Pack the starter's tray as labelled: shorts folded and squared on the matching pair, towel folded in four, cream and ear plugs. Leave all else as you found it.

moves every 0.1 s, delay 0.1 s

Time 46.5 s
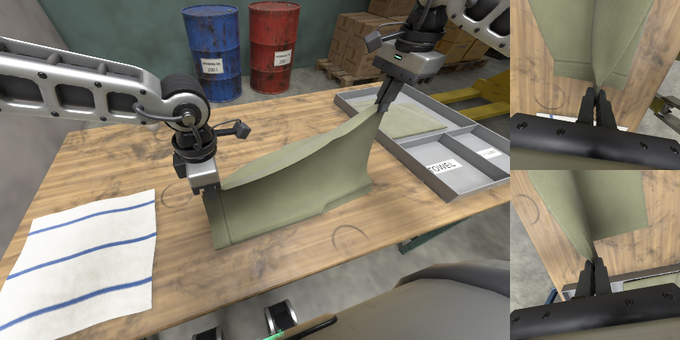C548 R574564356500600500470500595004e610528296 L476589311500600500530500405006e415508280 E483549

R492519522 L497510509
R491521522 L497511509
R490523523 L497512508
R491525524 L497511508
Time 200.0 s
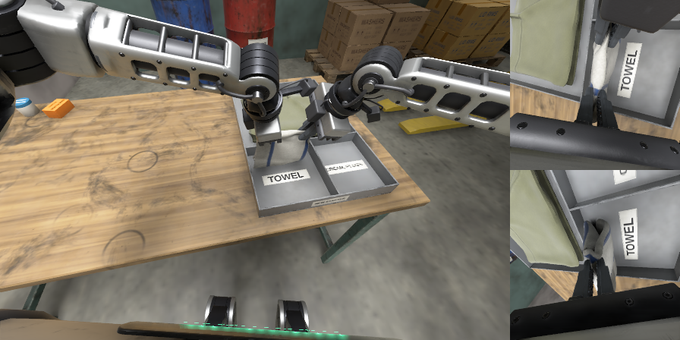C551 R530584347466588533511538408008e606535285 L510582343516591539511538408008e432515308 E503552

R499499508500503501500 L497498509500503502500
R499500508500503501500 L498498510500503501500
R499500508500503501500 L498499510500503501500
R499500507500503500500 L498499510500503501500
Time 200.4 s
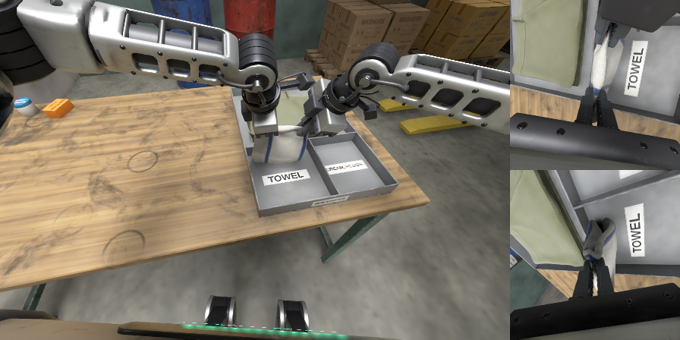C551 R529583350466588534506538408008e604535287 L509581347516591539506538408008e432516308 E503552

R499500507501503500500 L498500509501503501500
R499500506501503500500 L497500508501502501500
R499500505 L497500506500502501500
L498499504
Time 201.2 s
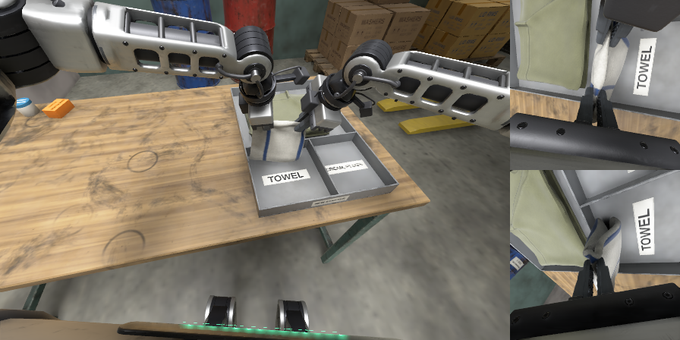C551 R528583353467587536502539408008e603535288 L508580352516591538502538408008e431516308 E503552

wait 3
R501501497500500499500e502496499 L500502497501499500500
R502502494500499498500 L501504494501498499500
R503503493500498498500 L501505492500498498500e498498499
R503504493500498498500 L502506491500498498500
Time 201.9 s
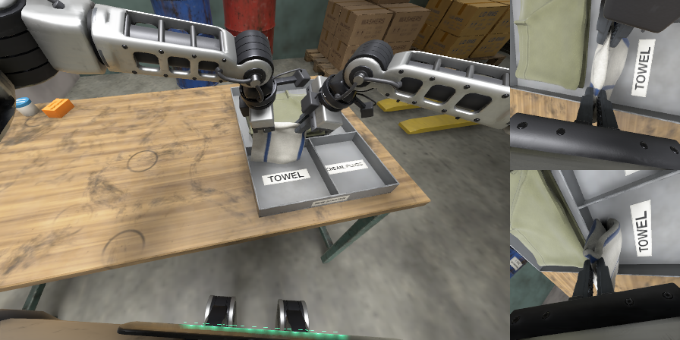C551 R529583351468588535505539408008e603534288 L508581350517591539505538408008e431516308 E503552

R503505492500498498500 L503505490501498498500
R503505492500497497500 L503506490501497498500
R503506491500497497500 L503507489500497498500
R504507490501498498500 L503508488500498498500
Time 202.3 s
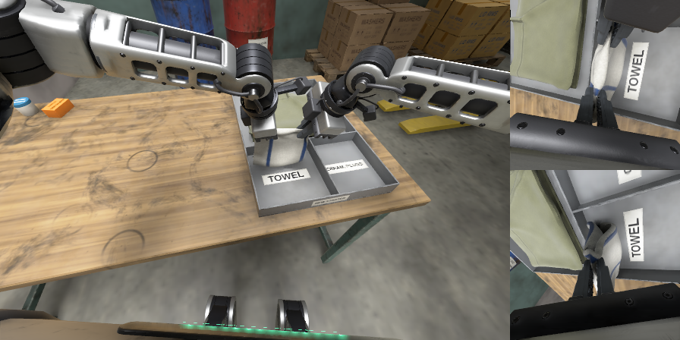C551 R530585348470589534510538408008e605534286 L510584345519590540510538408008e431517308 E503552

R504508489501498498500 L503508488501498498500
R504508489500498498500 L503508488501498498500
R503509489500498498500 L503508488
R504509489 L503509488500498499500
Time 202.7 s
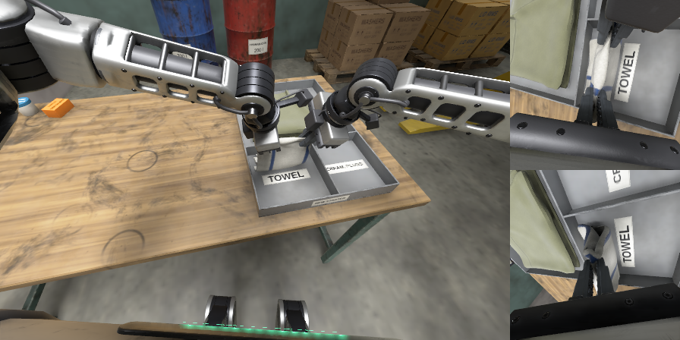C551 R531589343471590534514539409008e607535284 L511588340520589541513539409008e431518309 E503552

R504509488500499498500 L502510487500498498500
R503509488500498498500 L502511486501498498500
R503510488500498498500 L502512486501498499500
R504511488 L503512486500498499500
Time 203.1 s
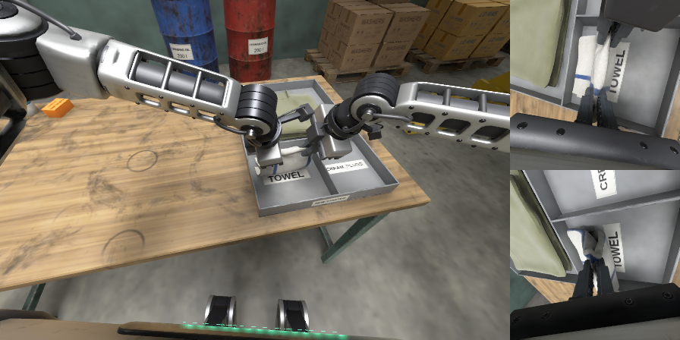C551 R533593338472590533516538409008e609537282 L512593334521588542516539409008e432521309 E503552

R504511489501499499500 L503512486
R504511489501499499500 L503512486501499499500
R503511489500499499500 L502511487
R503510489e503500496 L501510488500499500500
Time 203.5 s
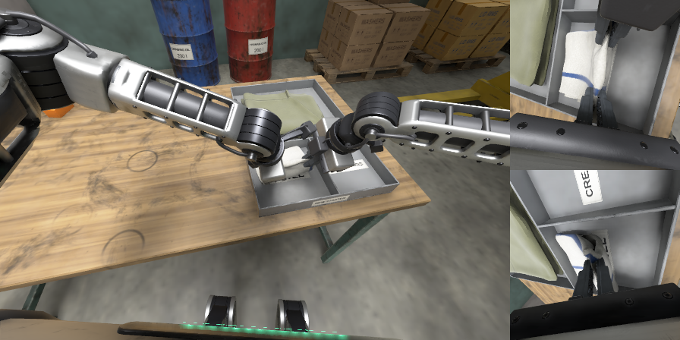C551 R534598333472590533518539410008e611539279 L514598328522588542517539410008e434525310 E503552

R503511489 L501510489
R503510490 L501509489
R503511490 L501510489
R503510490 L502510490
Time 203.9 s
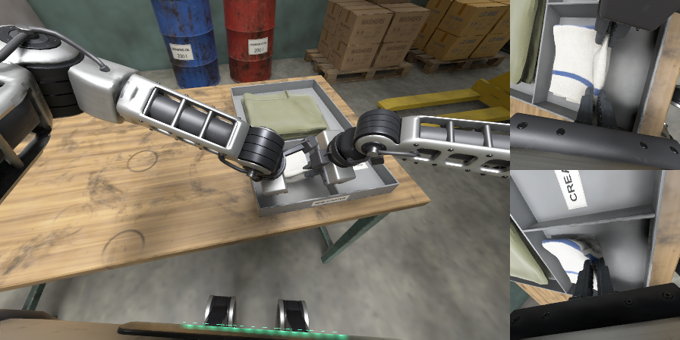C551 R535602328472590533518539410008e613540277 L515602323522588542518539409008e435528310 E503552

R503509490 L501510490500499500500
R502508491 L501510490
R502508492 L501509491e507504500
R502508493 L501508492
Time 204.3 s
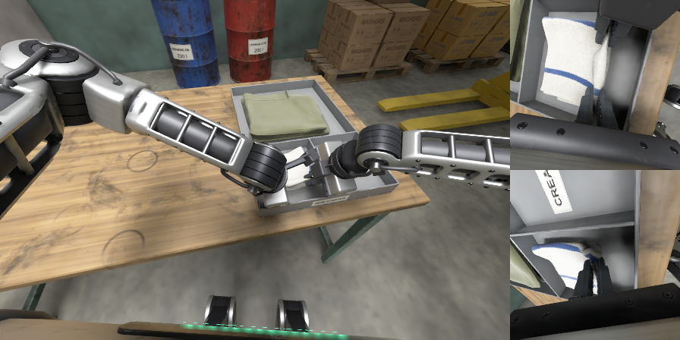C551 R536607324473590533518539409008e614542274 L516607319522588542518539410008e438532310 E503552

R502508493 L501508493
R502508494500499499500 L501508493
R502506495 L501506494
R501505496 L500505495
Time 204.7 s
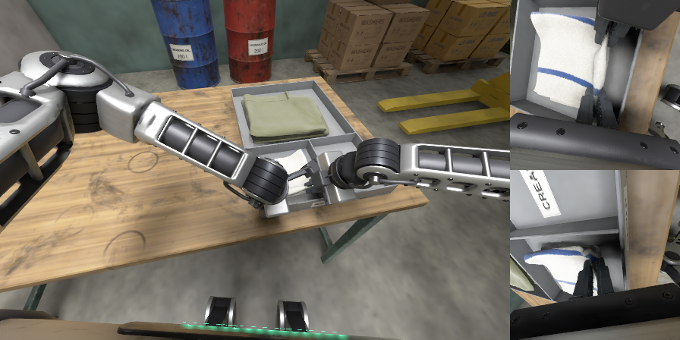C551 R536610321473590533519539410008e615544273 L516611316522588542518539410008e440535310 E503552

R501503497 L499504497
hold
hold
hold
R501502500500500500506 L499500501500499501514
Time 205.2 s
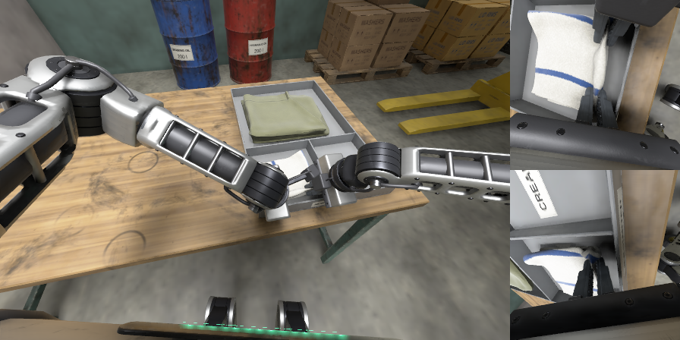C551 R536611321472590534519539410008e615544273 L516611316522588542518539410008e440535310 E503552

R501502501500500499519 L499500501500499501519
R500501502 L499499502
R500499501499500500500 L500500499
R500497500 L500498499
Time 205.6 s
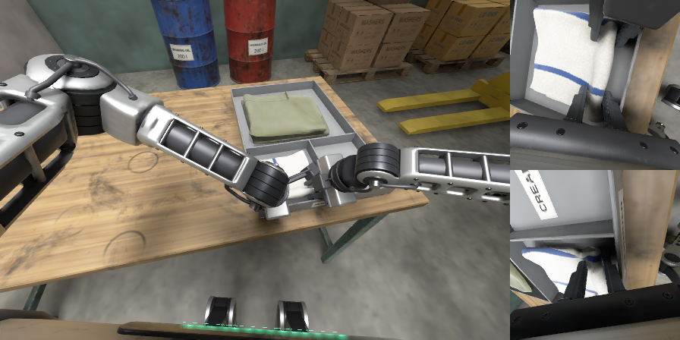C551 R537611321473590533519539410027e615544273 L516611316521588543519539410027e440535310 E503552

R500495499 L500496499
R500492498 L500492498
R501488498500500500506 L500488498500500500505
R502485498 L499485498
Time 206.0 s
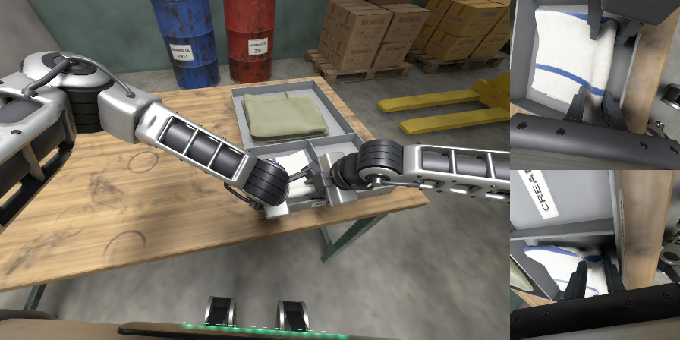C551 R537608320473590533519539410027e616543272 L516609316521588542518539410027e439533310 E503552

R502484499 L499485498
R501484499500500500497 L499484498
R502484499500499500500 L498484498500500500503
R503483500500496500500 L495483499500497500500
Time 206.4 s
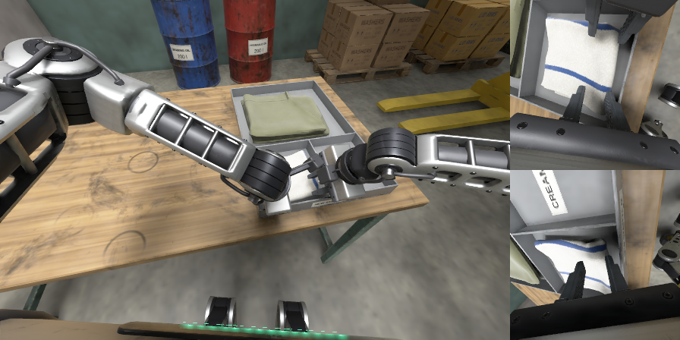C551 R538601320473590533519539410033e617540271 L515602315521588542518539410035e438529310 E503552

R504481502500494500507 L493481498500493500505
R507478502500492500500 L488478498500491500500
R509477502500492500512e507485492 L484476498500492500505e490483498
R511476503500492500500 L481476497500492500500
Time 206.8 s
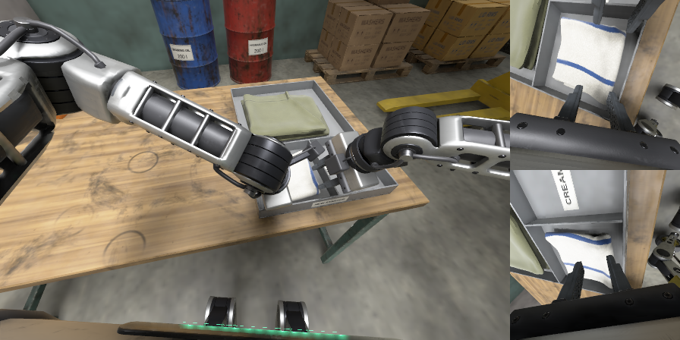C551 R540593320470590530527539412045e620535268 L511593314517588544527539412045e434523310 E503552

R512477504500492500505 L479477496500492500505
R511480503500491500500 L479479496500492500500
R511483502500492500503 L480482497500491500503
R511486502501493497500 L481486498499490498500
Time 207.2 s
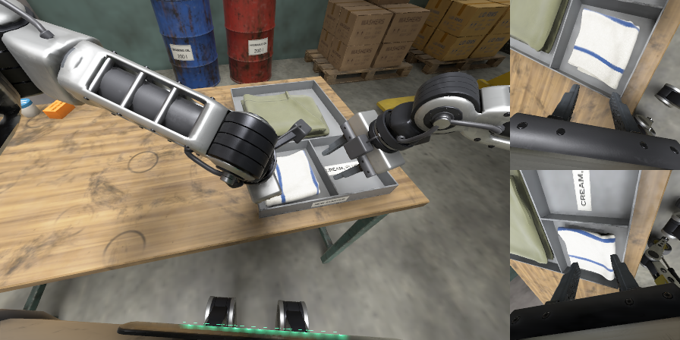C551 R545583322466590526538539416053e622531264 L502583312512588546538539416053e428518308 E503552

R510488502502493493503 L482489500499489496503
R509489503503493491500 L482491501500489495500
R509490503503494491503 L482491501500489496503
R511491503503494492500 L482491502499489496500
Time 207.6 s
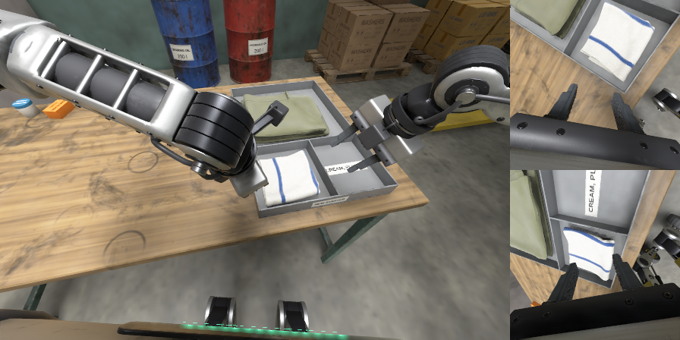C551 R550578322473593526551537422059e622528265 L494578312510588547553535423059e420517305 E503552

R511492503503494492503 L482491502499489495503
R511492503503494491500 L482491503499489495500e480495490
R510492503502494491503 L482491504499489495503
R510493503502494492500 L482491505500489495500
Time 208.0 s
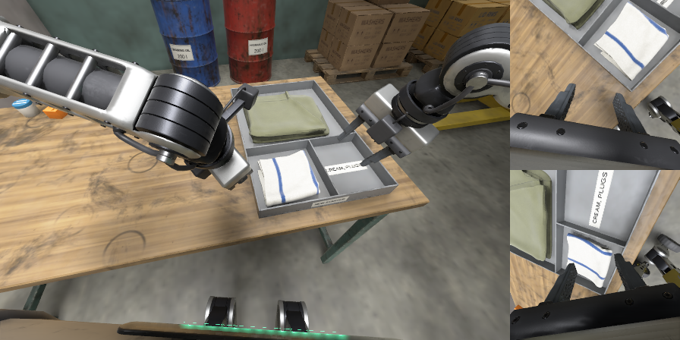C551 R554574324482594528562533429065e622526265 L486574313508588548568530433065e410515301 E503552

R510493502503493492503 L480491506500489495503
R511493501503493492500 L479491507499489495500
R511492501503494491503 L479491507499489495500
R510493502503494491500 L479492508499489495500
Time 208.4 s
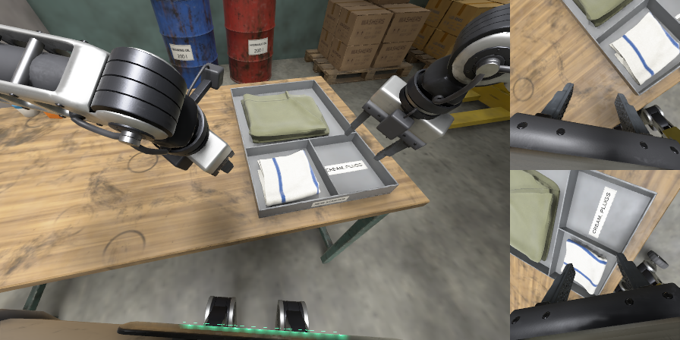C551 R559570325491595531573528437071e622525265 L477570316507587548580523445068e401515295 E503552

R510494501503494492503 L479493509499489496505
R510494501503494492500e501494498 L479494510500489496500
R510495501502493492500 L479495511500489495503
R510496500502493491500 L479496511499489495500
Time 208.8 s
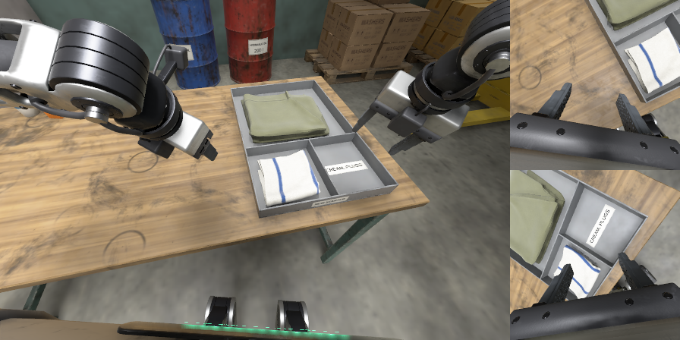C551 R563569325499594535581521446074e622524265 L468568320506587548590517459076e392517287 E503552

R511496500503494491505 L478496511499489495503
R511495501503494492500 L478496511500489495500
R510496502503494492503 L478498511500489495503
R509497502503494492500 L477499512499489495500
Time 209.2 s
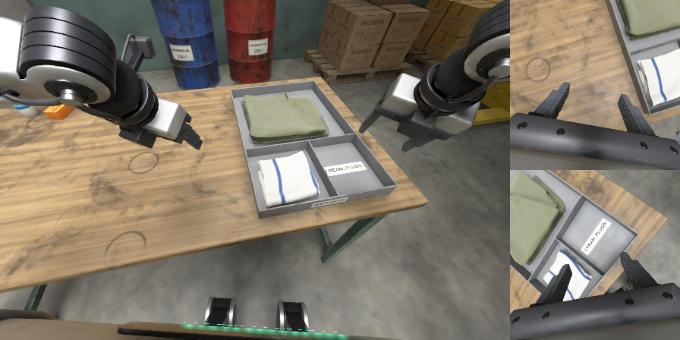C551 R568567325508592539588512455082e623523263 L458566325504587549596509475082e385520280 E503552

R509497501503493492503 L476499512499489495503
R509498500503493492500 L475498513499489495500
R509499500503494492500 L477498513500489496500
R506500500501497495500 L486499508500493498500
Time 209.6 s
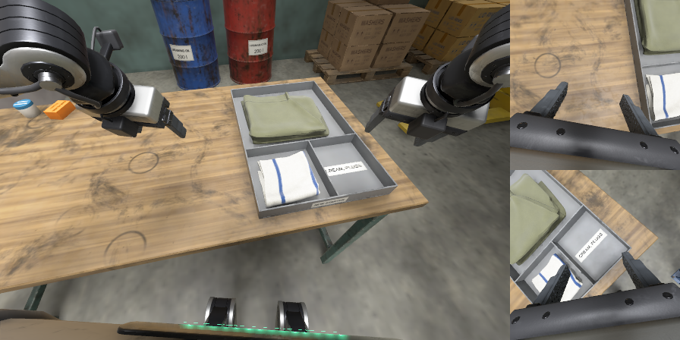C551 R572566326515589544593502464085e624523261 L448565330503588548600501491085e381522273 E503552

R502500500500499498500 L495500503
hold
hold
hold
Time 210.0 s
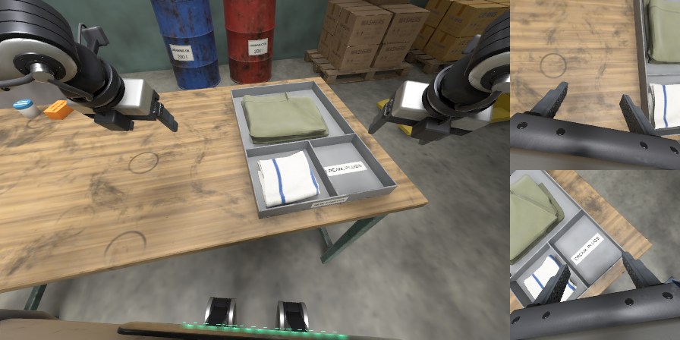C551 R573566326517588545594499466085e624523261 L445565332502588548600500495085e380522272 E503552

B500500503
B500500508
B500500514
B500500520
R499500500 B500500527
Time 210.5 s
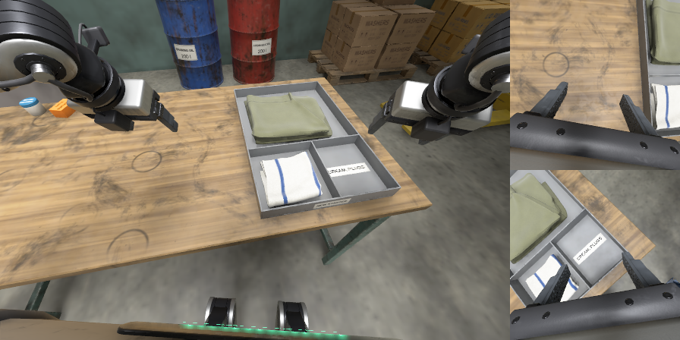C551 R573566326517588545594500466085e623523262 L445565332502588548600500495085e380522271 E503552

B500500532
L499500499 B500500537
R500500501 B500500543
B500500548
